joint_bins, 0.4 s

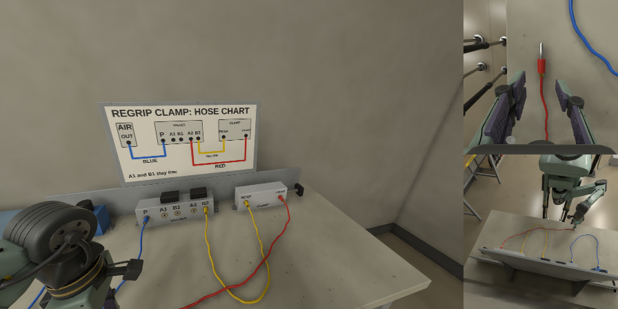R joints -109 105 62 134 -120 -98 -127, 463 176 81, 0 0 -100, 99 10 0, 44. Torso joints 580. Base. Camera 246 -22 500, 91 -22 -36, -24 -97 0

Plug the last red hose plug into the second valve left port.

128 118 149 140 149 138 125 60 128 128 128 128
